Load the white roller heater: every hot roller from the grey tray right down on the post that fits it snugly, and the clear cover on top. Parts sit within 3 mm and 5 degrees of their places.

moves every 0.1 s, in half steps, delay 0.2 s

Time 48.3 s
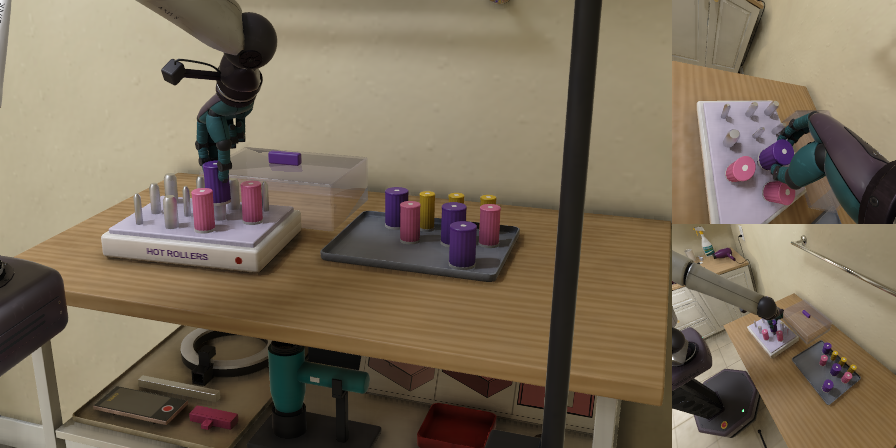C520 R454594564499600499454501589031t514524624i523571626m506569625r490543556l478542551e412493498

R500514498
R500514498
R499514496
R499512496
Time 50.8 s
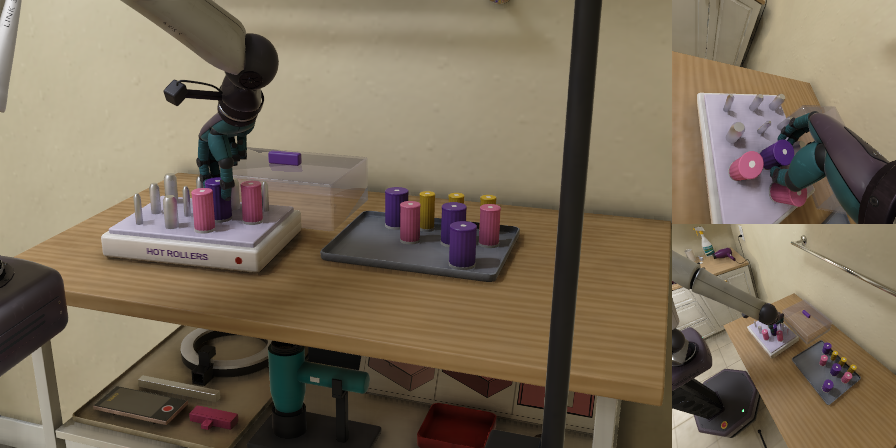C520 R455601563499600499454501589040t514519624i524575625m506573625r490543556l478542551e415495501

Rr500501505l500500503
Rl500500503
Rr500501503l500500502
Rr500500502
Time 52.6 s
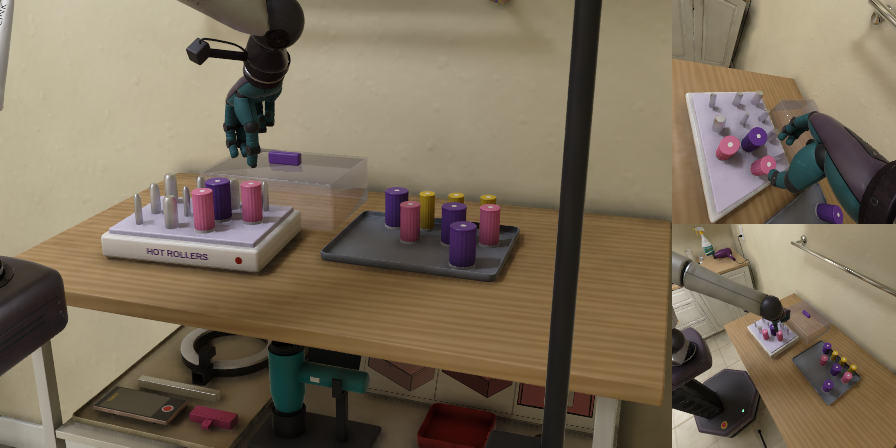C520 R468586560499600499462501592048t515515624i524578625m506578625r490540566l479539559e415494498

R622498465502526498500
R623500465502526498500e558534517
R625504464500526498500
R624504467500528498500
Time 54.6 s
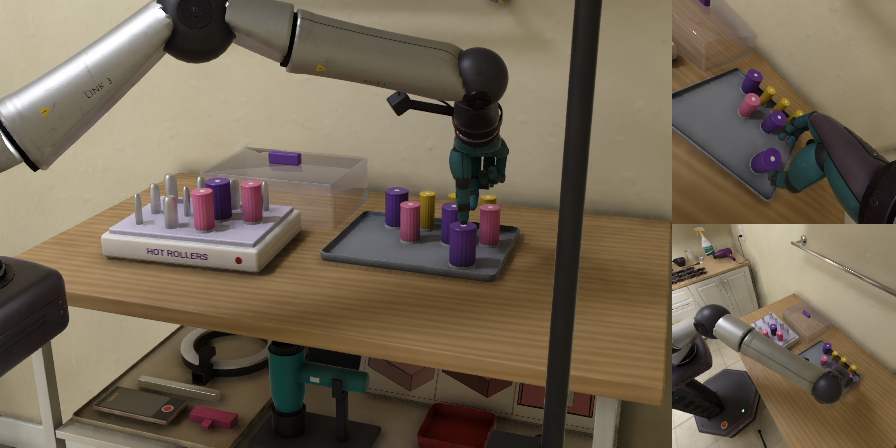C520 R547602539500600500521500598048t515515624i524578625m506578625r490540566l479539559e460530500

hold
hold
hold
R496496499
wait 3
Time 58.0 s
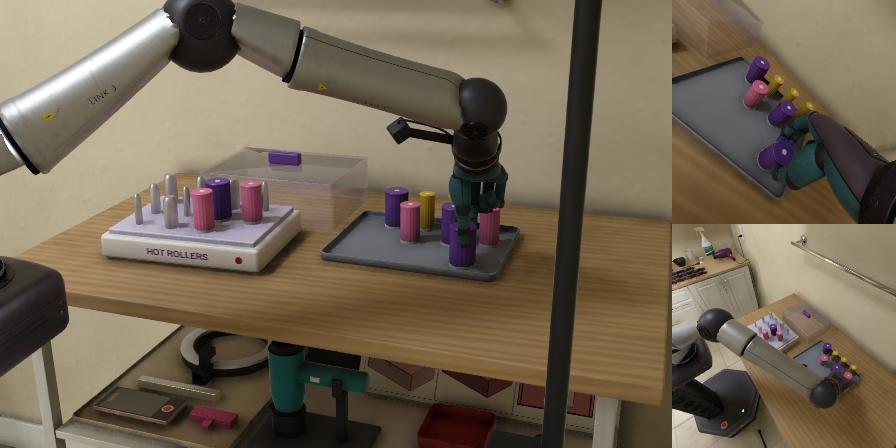C520 R547611538500600500521500598031t515523624i524569625m506568625r490540562l479539556e461533500

Rt501514497r500500497l500500498
R498496498l500500498
R498482500t502515497r500501498
R496464501i499491498m500494498l500501499
R490440500r499501499l500501499
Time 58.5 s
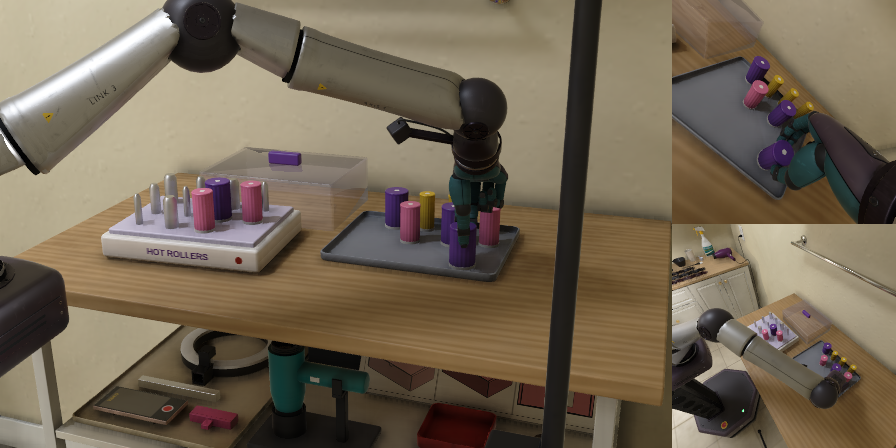C520 R547611538500600500521500598031t515523624i524569625m506568625r490540558l479540553e461533500

R480420500t502516496m499493498r499501499
R470398502500496500500l500501499
R460384504500492500500r500501499
R448382504500486500500t502517496r500501499e455440501
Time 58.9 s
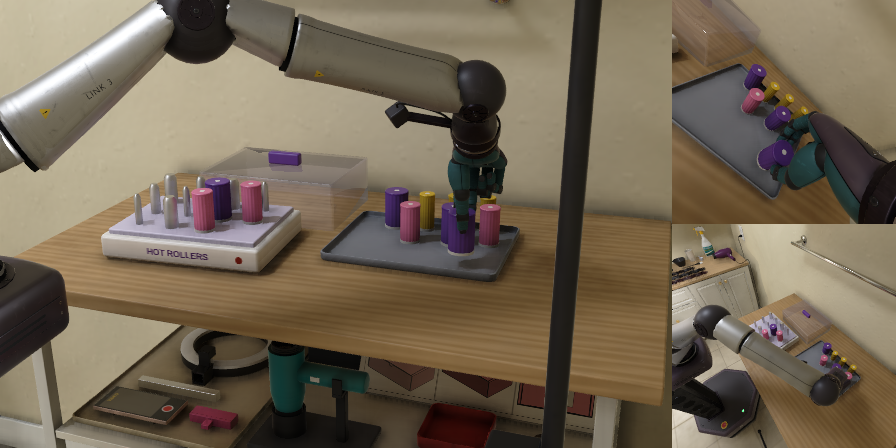C520 R546604538500600500521500598030t515523624i524569625m506568625r490541557l479541552e459529500

R436388505500482500500i498490498r500502499
R416406507500478500500
R398424510500476500500
R384444513500476502500
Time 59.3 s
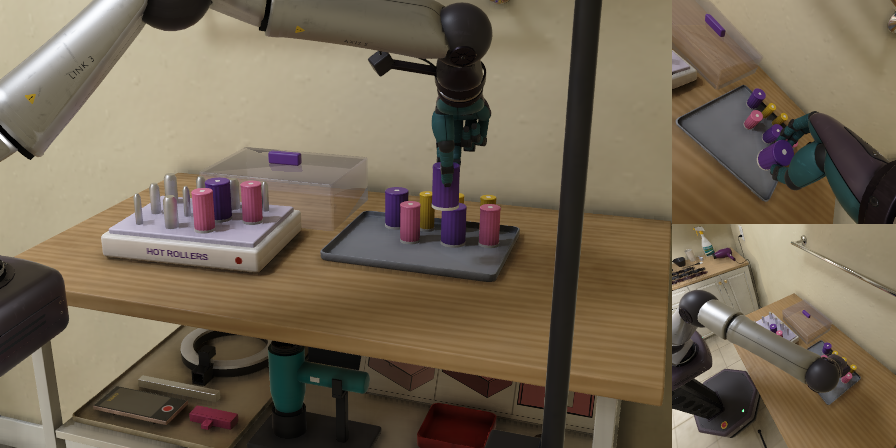C520 R539586539500600500515500599030t515523624i524569625m506568625r490542556l478542551e452519500

R376456515500476502500
R373468516498476502500
R370476514498476500500
R367482517500476500500
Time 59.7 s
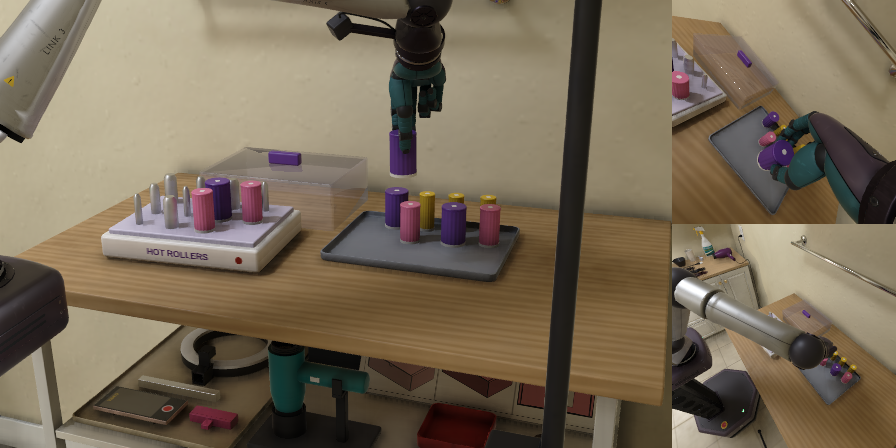C520 R523576542500600500502500600030t515523624i523569626m506567625r490543556l478542551e440507499

R367486519500476500500e413450485
R367490519500476500500
R369496518500476500500
R371502518500476502500
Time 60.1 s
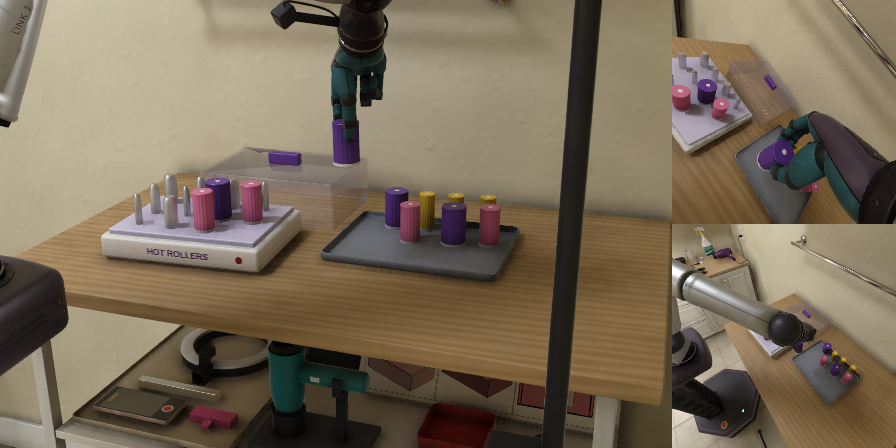C520 R502573545501600500489500599030t515523624i523569626m506567625r490543556l478542551e426498496

R371506516500476502500
R370508514498476502500t501517496
R368510514500476500500
R368512514500476500500
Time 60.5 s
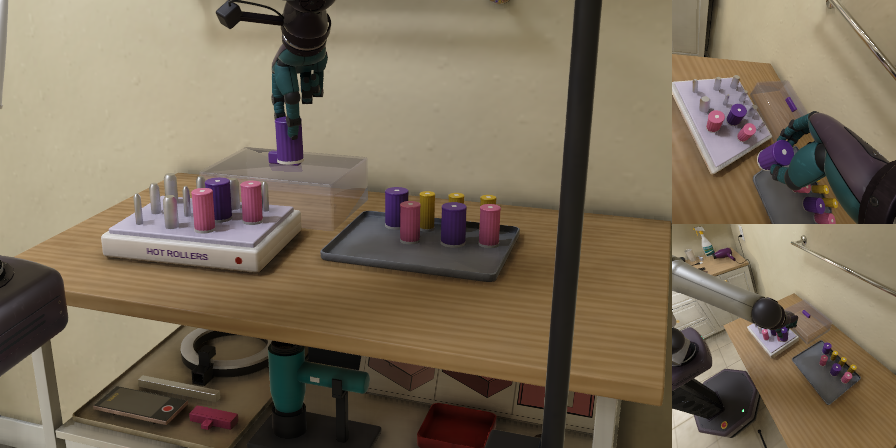C520 R482573548501600500477500597030t515523624i523569626m506567625r490543556l478542551e414492492

R370518514500476500500
R373524516500476500500
R378530514500476502500
R391536514500482502500
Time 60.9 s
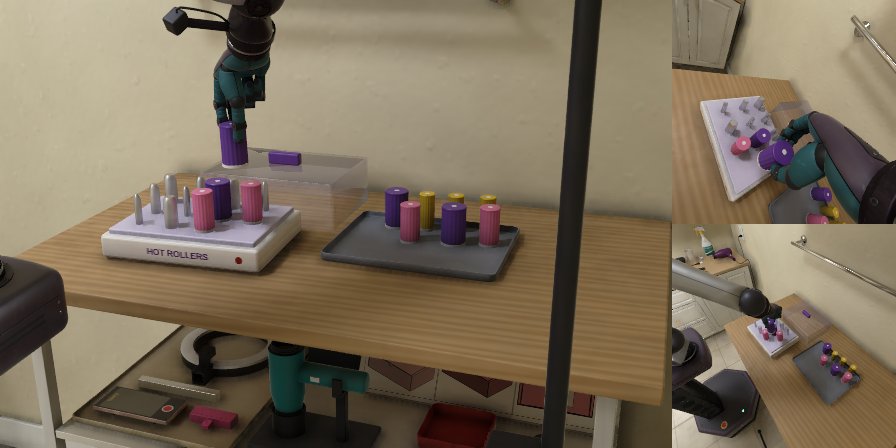C520 R461575551501600500464500593030t515523624i523569626m506568625r490543556l478542551e404488486

R406540511
R430542508
R452542504500498500500
R476530501
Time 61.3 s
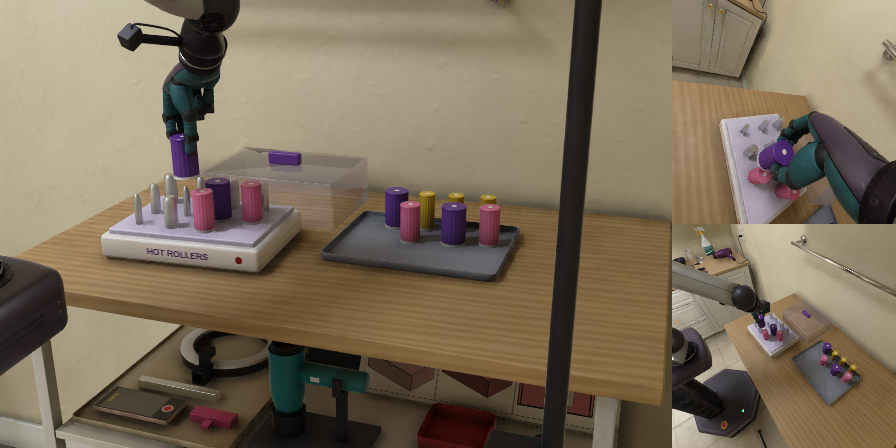C520 R443581553500600500454500589030t515523624i523569626m506568625r490543556l478542551e399487483

R489518498
hold
hold
hold
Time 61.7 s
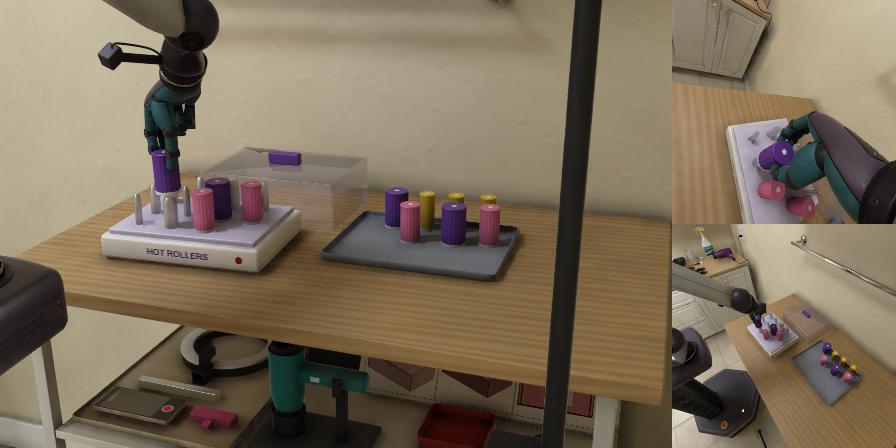C520 R437586554500600500454500589030t515523624i523569626m506568625r490543556l478542551e398487482

hold
hold
hold
R502500500
Rt500517496m501493497
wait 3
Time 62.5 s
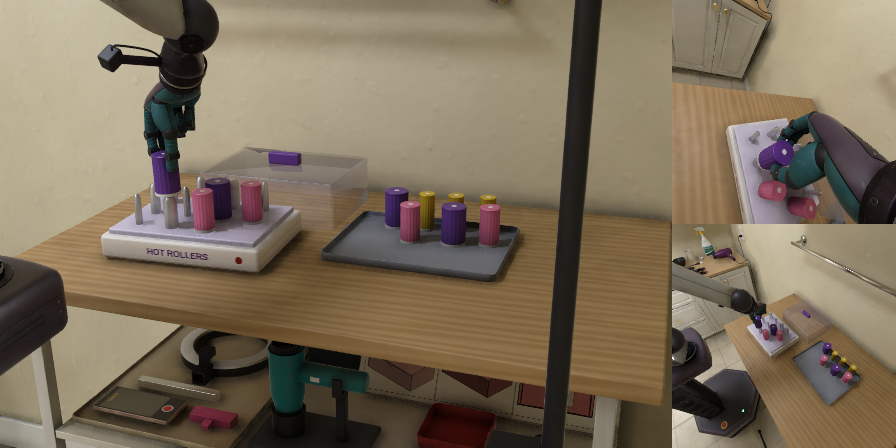C520 R437587554500600500453500589030t514523624i523569626m506568625r490543556l478542551e398487483

hold
R500502500498500502500
R500506500497500505500
R500510500
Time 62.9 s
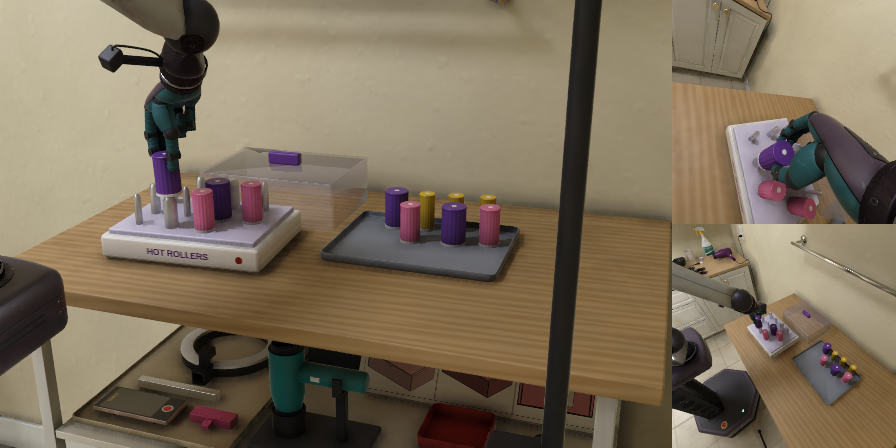C520 R437587554500600500454500589030t514523624i524569626m507568625r490543556l478542551e398487483

R500512498
R500512498t503517496
R500512498
R500514498
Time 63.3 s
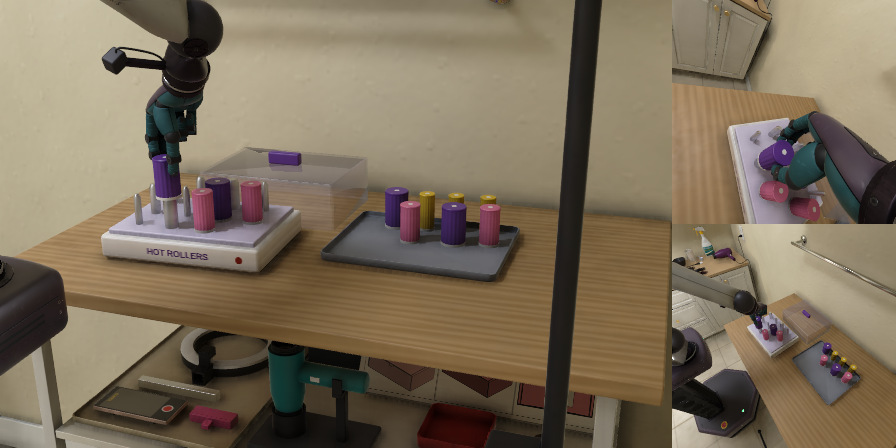C520 R437588555498600498454501589030t514523624i524569626m507568625r490543556l478542551e400487484

R500514498
R499516496
R500516498
R500516498
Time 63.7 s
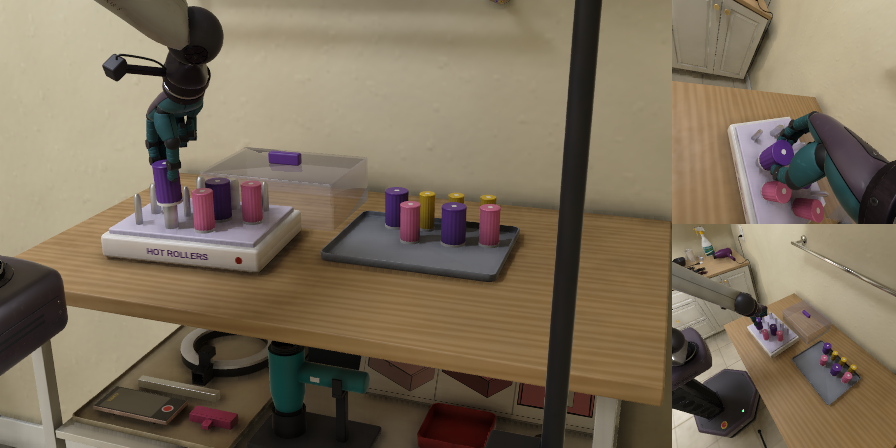C520 R437591555498600498454501589030t515523624i524569626m507568624r490543556l478542551e401487485

R502514498
R502512498
R502512498
R500512498
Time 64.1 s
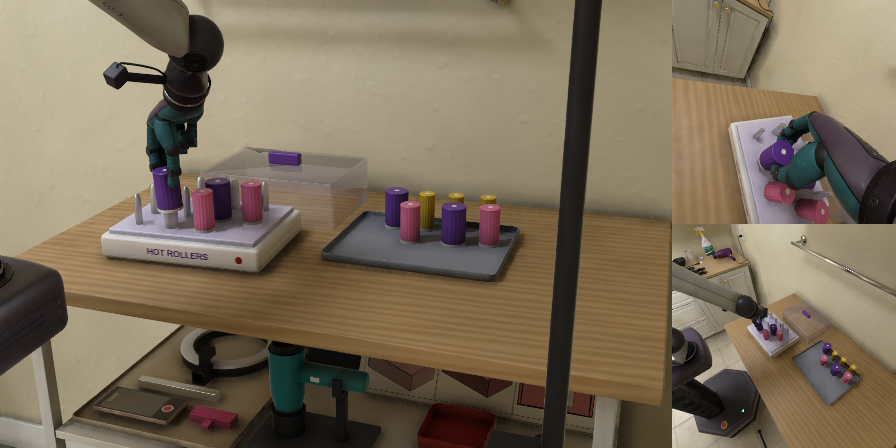C520 R437593555498600499453500589030t515523624i524569626m507568624r490543556l478542551e402488487

R500514498
R500514498
R500516498
R500516498
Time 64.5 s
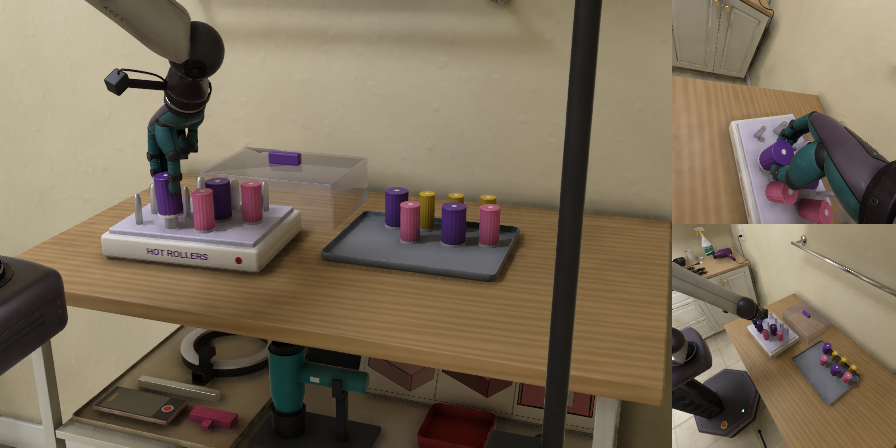C520 R437595555498600498453501589030t515523624i524569626m507568624r490543556l478542551e403488488

R500514498
R499514496
R499514496
R499514496
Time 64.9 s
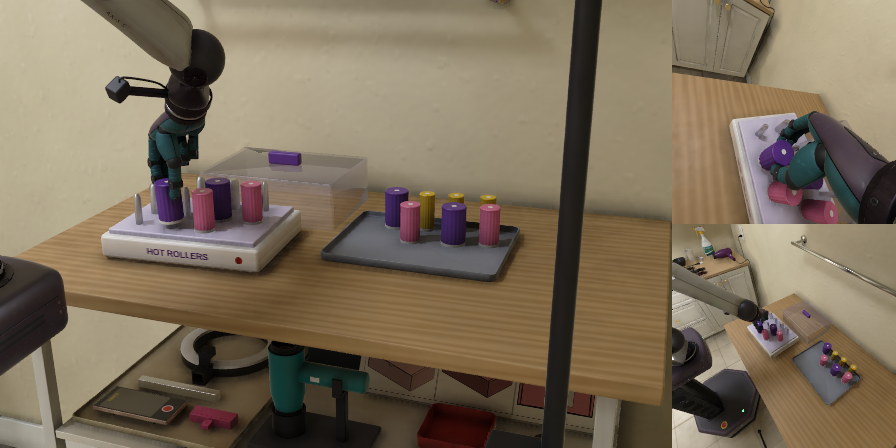C520 R437598555498600498453500589030t515523624i524569626m507568624r490543556l478542551e404489489

R500514498
R500514498
hold
R500498498
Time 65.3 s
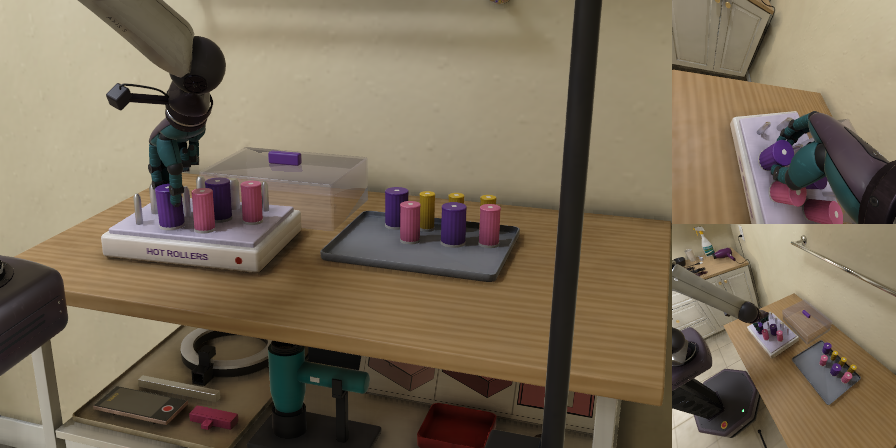C520 R437600555498600498453501589030t514523624i524569626m507568625r490543556l478542551e405489490

hold
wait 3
Rt504517496m499493498
Rt504516496
R497500496t501508499i500495499m500497499
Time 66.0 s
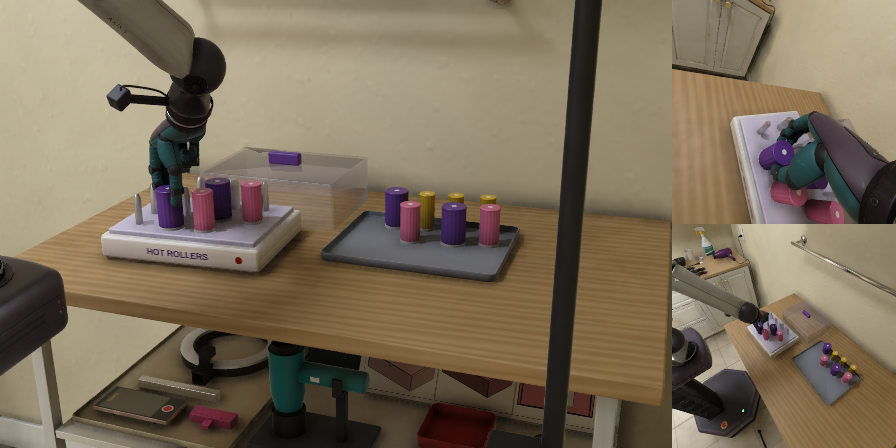C520 R437600555498600498453501589030t514523624i524569626m507568624r490543556l478542551e405489491

Rt499500500i500501500m501500500
Rt499498500i500502500m501503500
Rt500496500i500504500m500504500
Rt501493500i500508500m500508500r500498502l500499502
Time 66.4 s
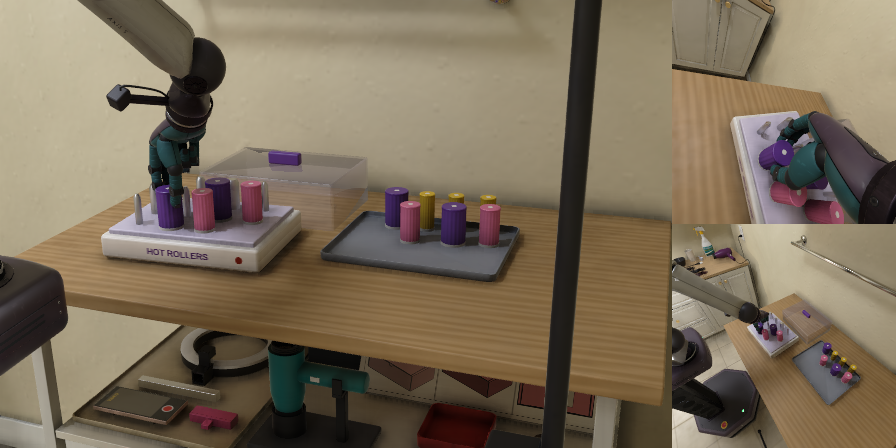C520 R437600555498600498454501589032t514522624i524570626m506568625r490543556l478542551e405489491

Rm500508500r500497504l500499503
Rt501497500i500504500m500505501r500498507l501497504
Rl501499505
Rr500500503
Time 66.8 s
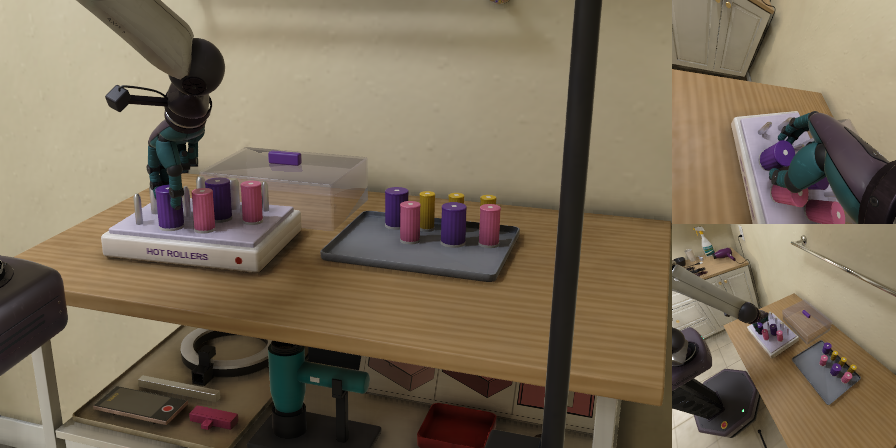C520 R437601555498600498453501589046t515516624i524577626m507576625r490541558l478541553e405489491

Rr500500502l500500503
Ri500499500r500500502
Rr500500502l500500502
Rr500500502
hold
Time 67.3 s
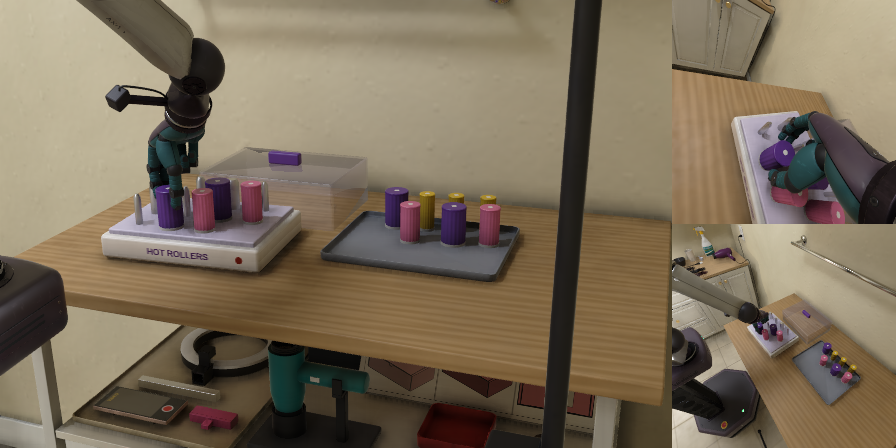C520 R437600555498600498453501589048t515515624i524578626m507578626r490540565l478539558e405489491

R500494498t500505500i500494500m500494500
R500480498
R500462498t500505500
R502440498t500503499i500497499m500498499
R510426500500502500500t500509499i500496499m500495499r500500498l501500498
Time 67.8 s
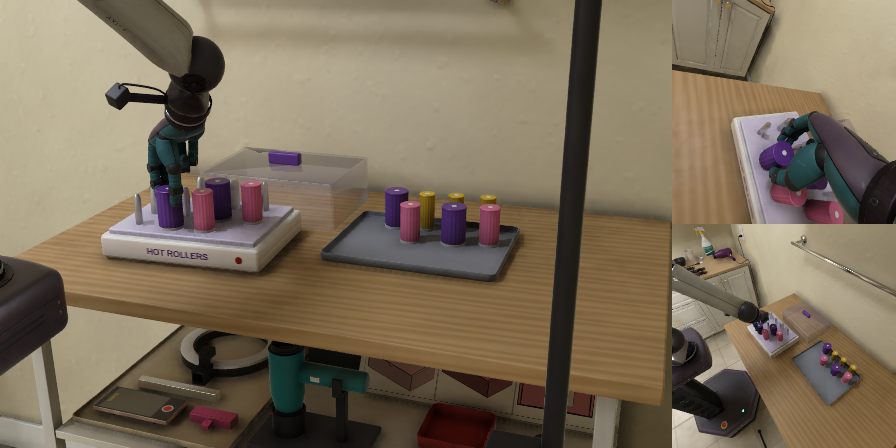C520 R437599555498600498454501589038t515519624i524572626m507573626r490540566l478539560e405489490

R542430508500506500500t500501500i500501500m499500500r500499500l501500500
R577444517500512500500m500501500r500500501
R603466524500518500500r500500501l500500501
R616482528500522500500m500501500
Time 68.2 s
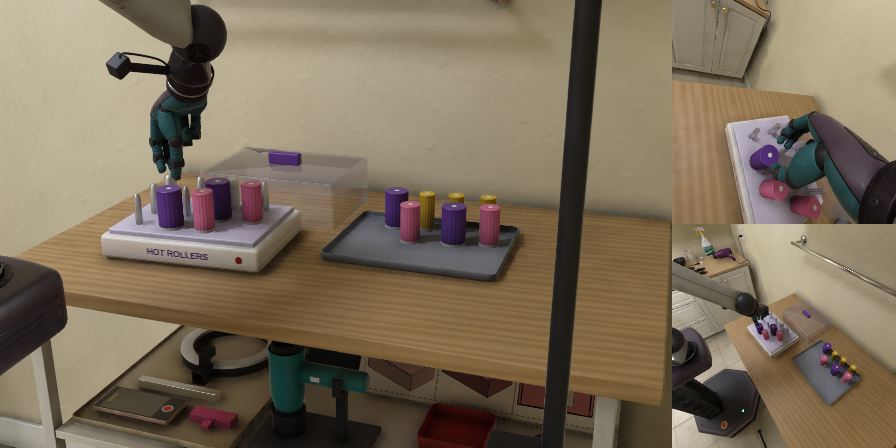C520 R440589555498600499455500589031t515524624i524571625m506570625r490540565l479539559e401487486

R620490527500524498500
R619494525502524498500
R619496525502524498500
R619496523502526498500
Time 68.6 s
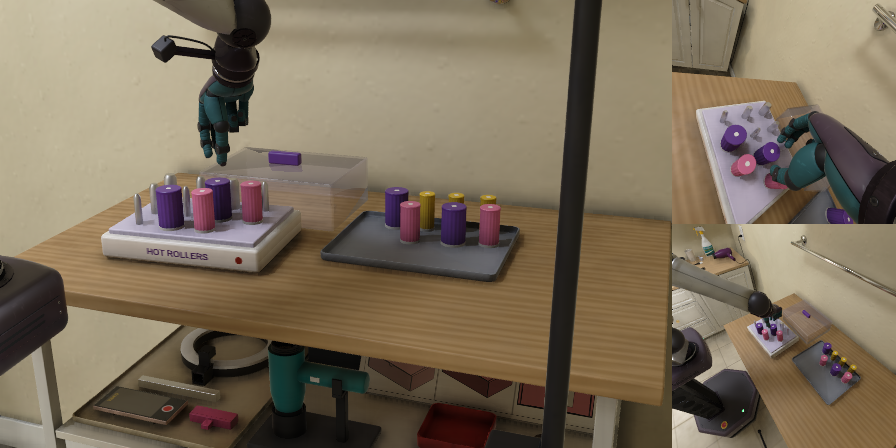C520 R458585560498600498466501594035t515522624i524572625m506572625r490540566l479539560e408490492

R619498525500526498500
R619500525500526498500
R620504527502526500500
R622506526502526500500
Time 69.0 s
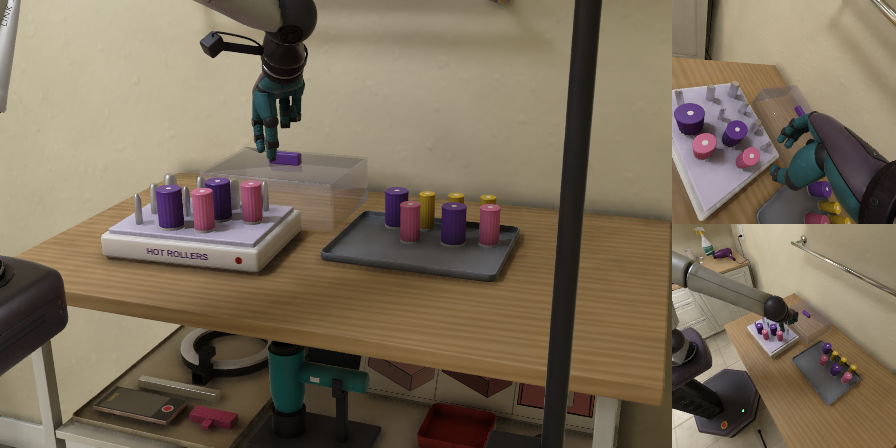C520 R477585564499600499479501598035t515522624i524572625m506572625r490540566l479539560e417494498

R622508526502526498500
R620508527502526498500e562556543
R617510525502526498500
R615512526502526498500
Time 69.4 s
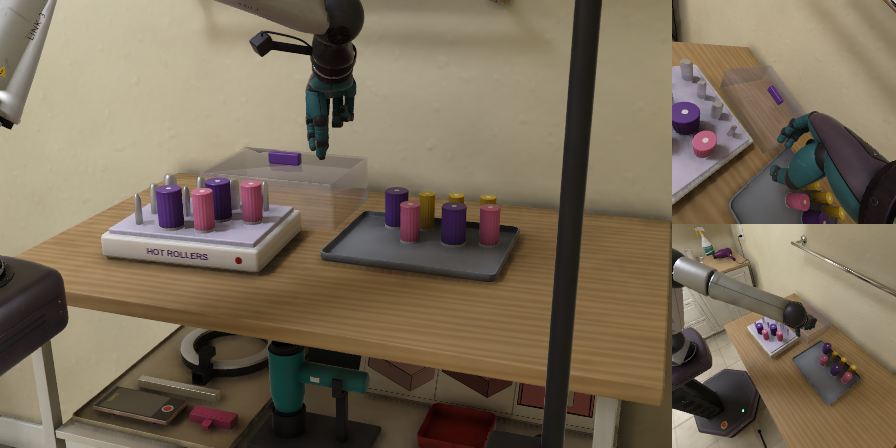C520 R497586568499600499493501600035t515522624i524572625m506572625r490540566l479539560e427502505

R615518526500526498500
R613524526500524498500
R611534526502524498500
R607544525502524498500
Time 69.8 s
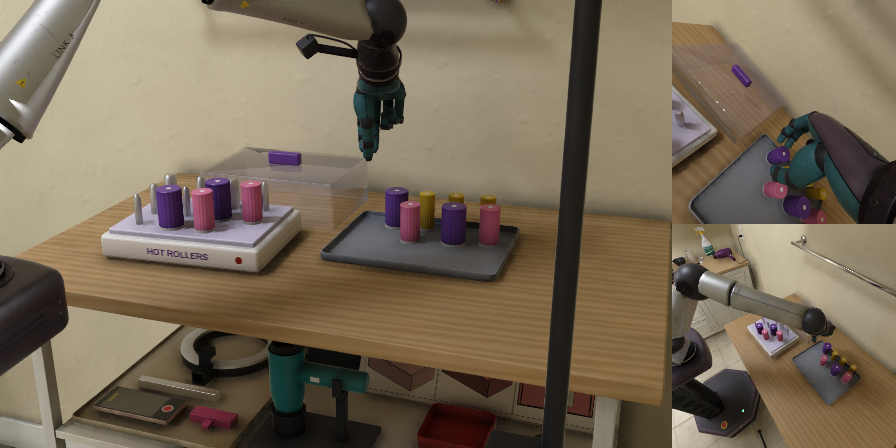C520 R515588572499600499507501600035t515522624i524572625m506572625r490540566l479539560e438512511

R592552522502522498500
R575556517502518498500
R549554512
R530546506
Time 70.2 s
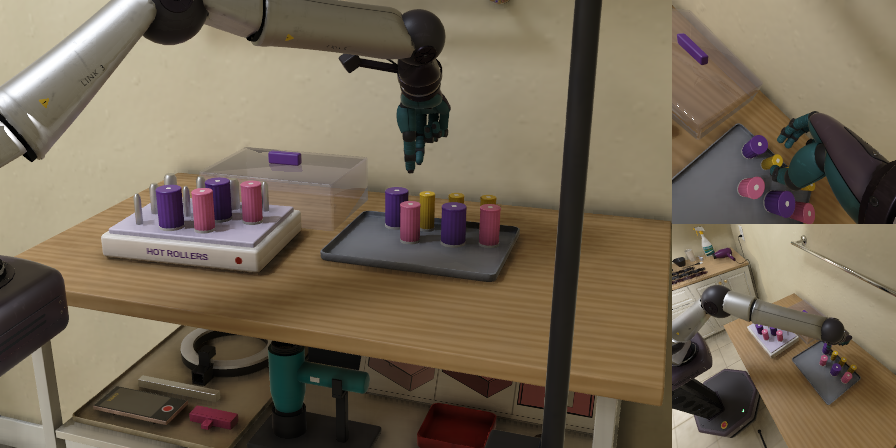C520 R532595576499600499520501598035t515522624i524572625m506572625r490540566l479539560e449526514

R513530504
R504514501
hold
hold
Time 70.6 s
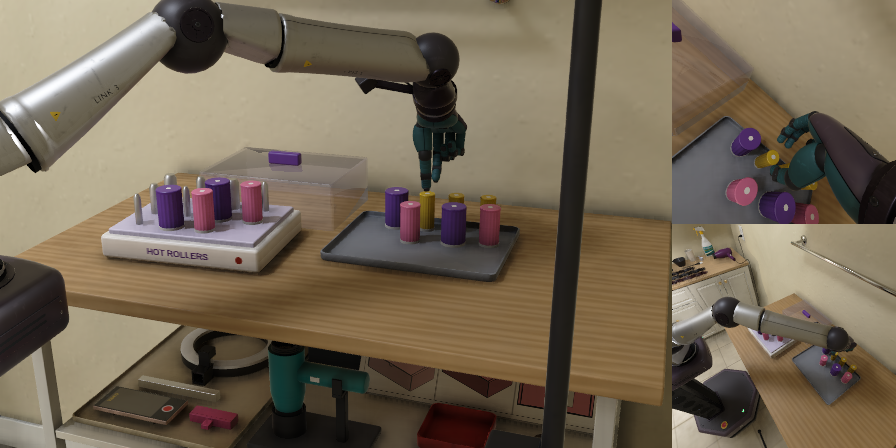C520 R538603578500600500523500597035t515522624i524572625m506572625r490540566l479539560e455535515

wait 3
R494498499
hold
hold
R498496498
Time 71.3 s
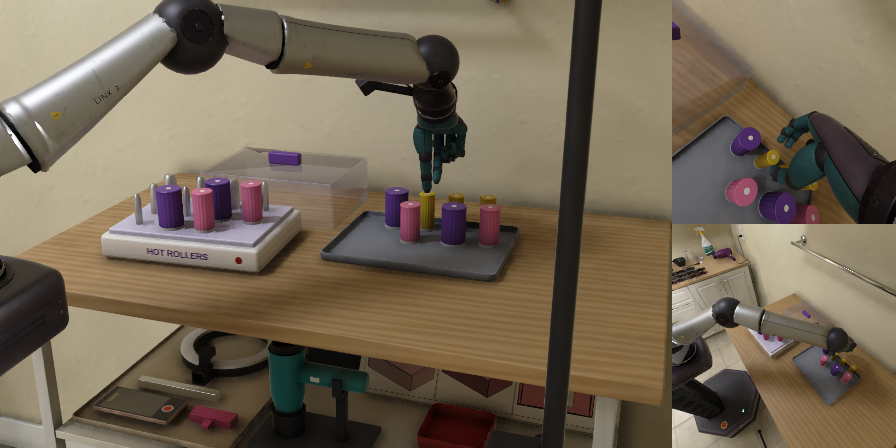C520 R538603578500600500523500597035t515522624i524572625m506572625r490540566l479539560e455536515

R498496498
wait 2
R500502498
R501508496
R501518496
R501528496
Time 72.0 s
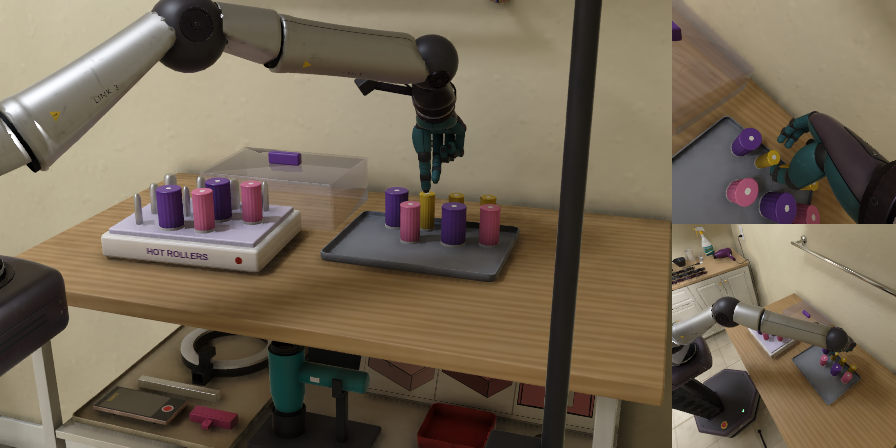C520 R537603578500600500523500597035t515522624i524572625m506572625r490540566l479539560e455535515

R499534496
R499538496
R500530498
hold
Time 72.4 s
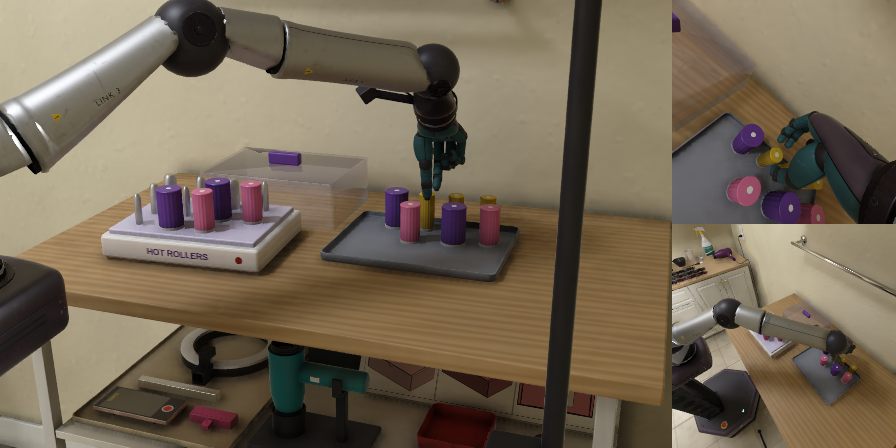C520 R538607577500600500523500597035t515522624i524572625m506572625r490540566l479539560e455537515

hold
R498500498
hold
hold
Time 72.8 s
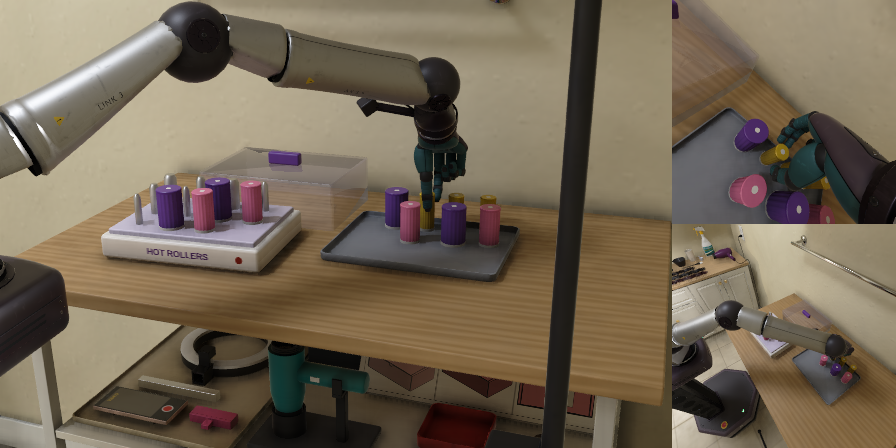C520 R538611577500600500523500597035t515522624i524572625m506572625r490540566l479539560e456538516

Rt500505500i500495500m500495500
hold
Rt500505500i500494500m500495500
Rt500504500i500494500m500495500
Rt500504500i500494500m500495500
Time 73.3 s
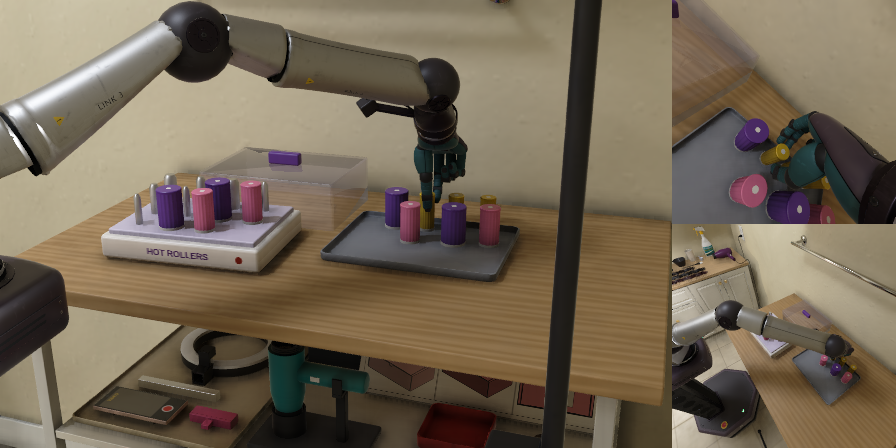C520 R538611577500600500523500597028t515525624i524569626m506568625r490540566l479539560e456538516

Rt500504500i500494500m500495500
Rt500499500i500499500m500495500
Rm500495500
Rm500495500
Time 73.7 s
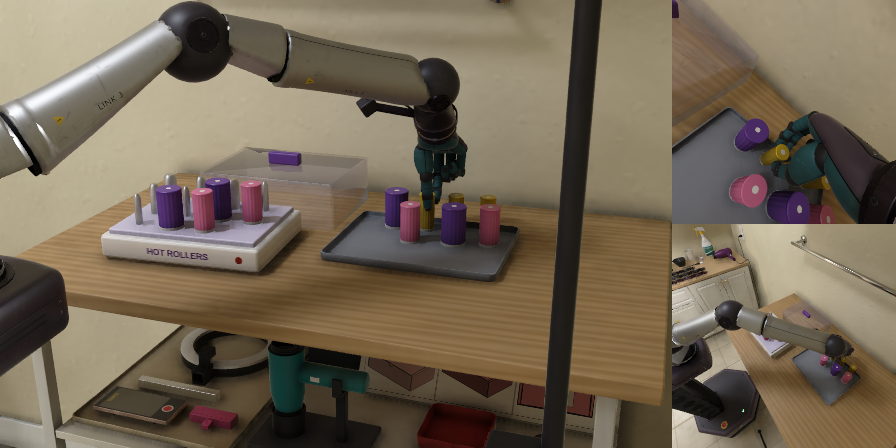C520 R538611577500600500523500597019t515528625i524563626m506562625r490540566l479539560e456538516

Rt500506499i499495499m500499499
Rt501512497i499493498m500499498r500500497l500500498
Ri499494499
Rt501511497i499494498m500497498r500500497l501500497
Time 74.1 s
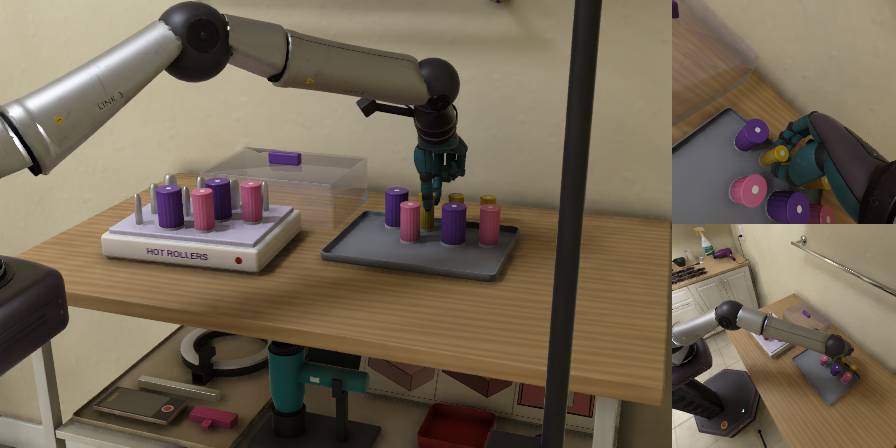C520 R538611577500600500523500597019t515526625i524563626m506558626r490540566l479539560e456538516

Rt501512497i499493497m500495498r500500497
Ri499491497r500500497l501501498
Rt502512497r500500497l500500498
Ri498492498r500500497l500500498
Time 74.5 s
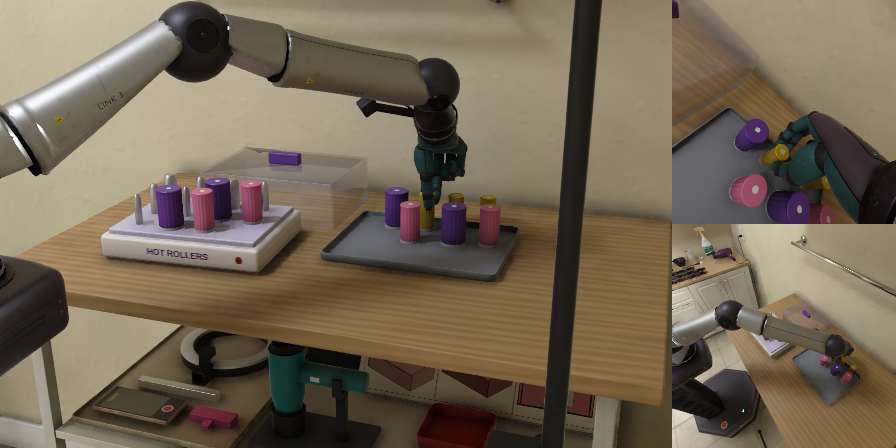C520 R538611577500600500523500597017t514529624i524562626m506559624r490540562l479539556e456538516

Rm500497499l500500498
Rr500501497l500501498
R498488498
R496474499
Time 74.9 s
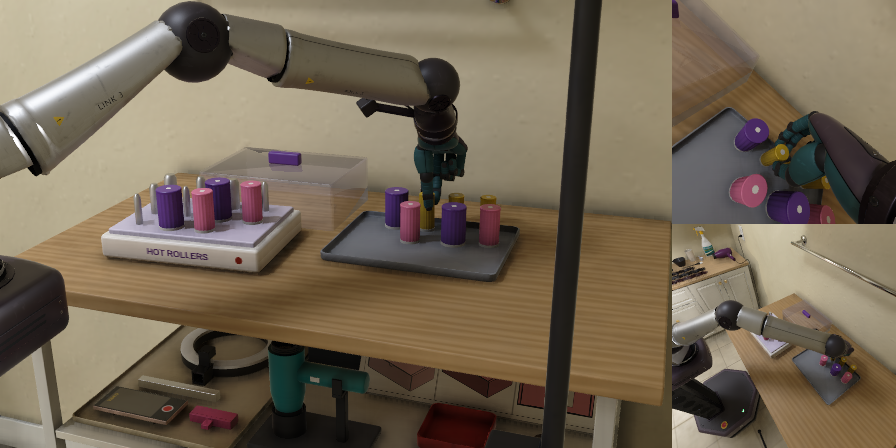C520 R538611577500600500523500597016t514529624i524562626m506559624r490540559l479540554e456538516

R494454499t503512497r499501499l500501498
R490434500e482474504
R484414499500494500500
R479398498500486500500r500502499
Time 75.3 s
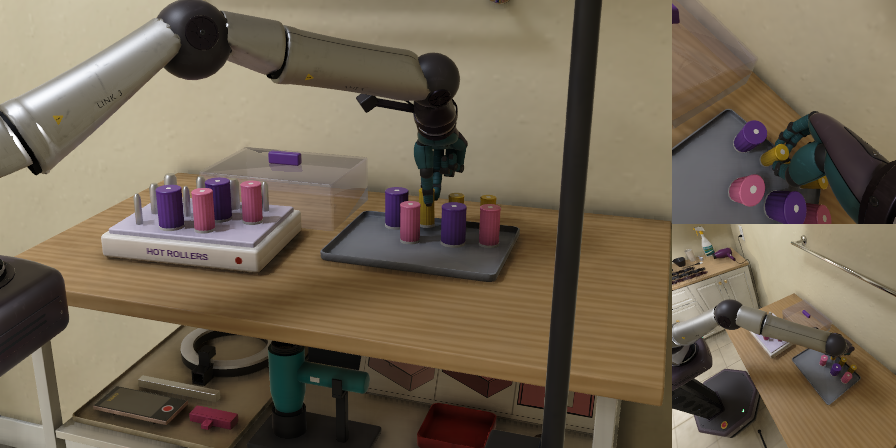C520 R538608577500600500523500597016t514529624i524562626m506559625r490541557l478541552e456537515

R473388497500478500500
R468386494498472500500
R452392495500470500500
R433404493500470500500
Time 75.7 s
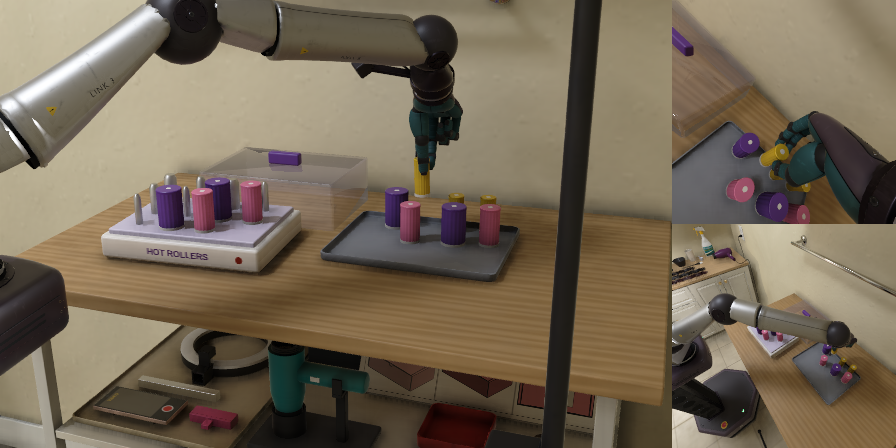C520 R535594577500600500517500598016t515529624i524563626m506559625r490543556l478541551e453532515

R414420491500468500500
R398438492500468500500
R388456490500468500500i499491497
R383472487500468502500t502514497i498490497m499496499e426424488
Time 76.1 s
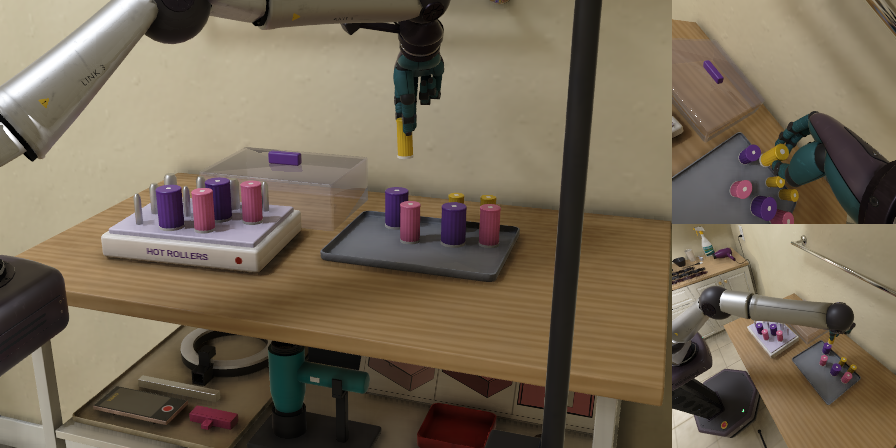C520 R527578576501600500501500600016t515529624i524563626m506559625r490543556l478541551e449524512

R379486486498468502500t502515496i498489497e426432488
R379496488498468502500t502517495i498489496m500495498
R379504488498468500500i498488496
R377508488500468500500
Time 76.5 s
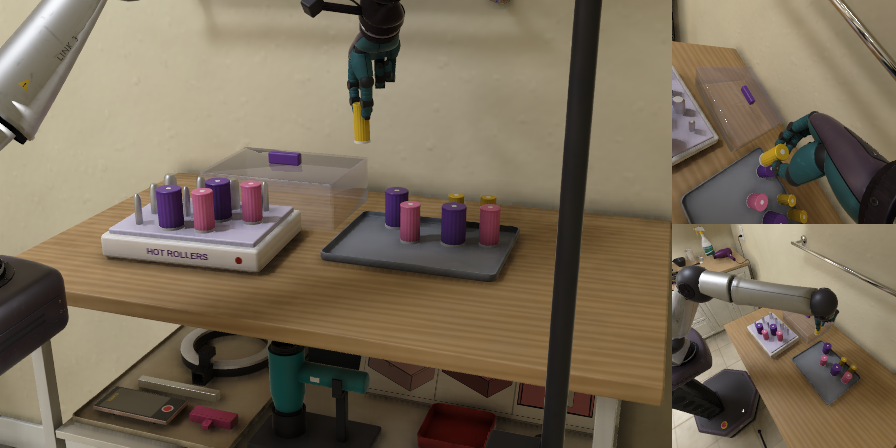C520 R509573575500600500484500599016t515530624i524563626m506558625r490543556l478541551e438512510

R379516488500468500500
R381522487500468500500
R394534489500472500500
R406546490500480502500
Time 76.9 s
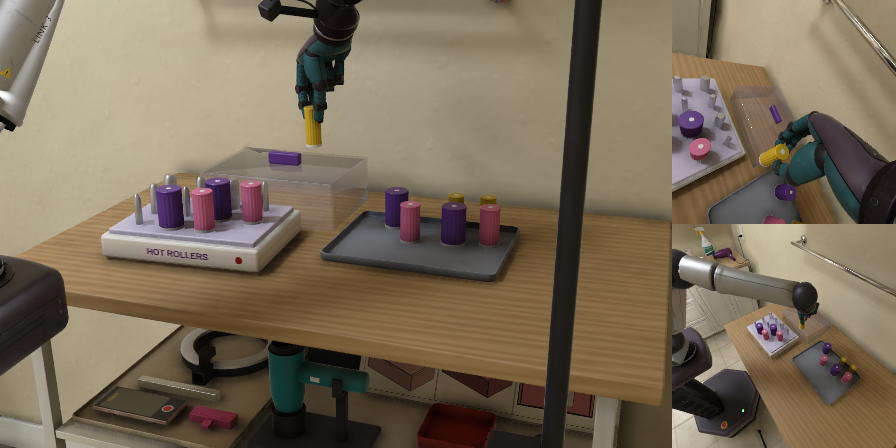C520 R490574574501600500467500594015t514530624i524562626m506558625r490543556l478541551e427503507

R429552494500488502500
R453550497t503514496i498489497m500497499
R475538497t503511497i498491497m500498499
hold
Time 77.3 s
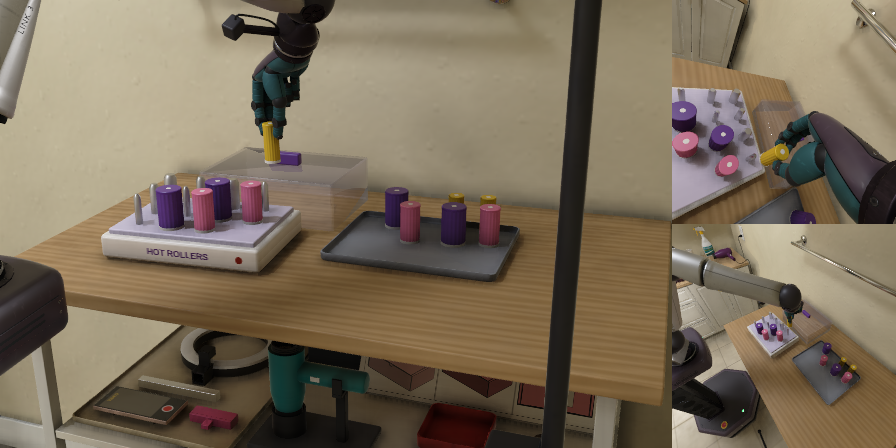C520 R474581572500600500455500589015t514530624i524562626m506558625r490543556l478541551e421498504

Ri498490497
Rt502512497
R500500498
hold
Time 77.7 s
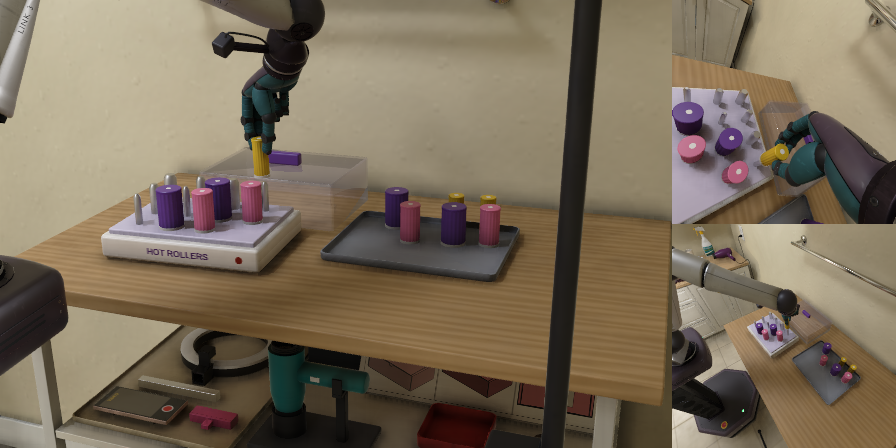C520 R471585572500600500454500589016t515529624i524563626m506558625r490543556l478541551e421498504

hold
hold
R502498498
hold
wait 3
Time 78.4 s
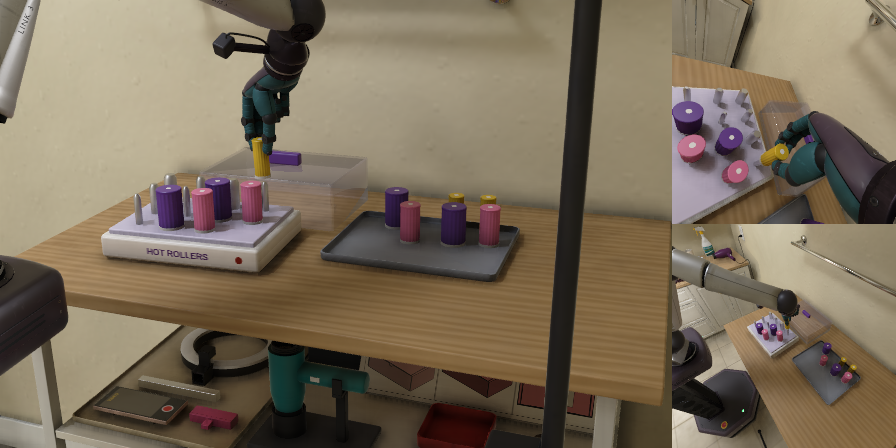C520 R472586572500600500454500589016t515529624i524563626m506558625r490543556l478541551e421498504

R502502500
R502506502498500502500
R505510503499500504500
R504512501
R504512499
R502512498
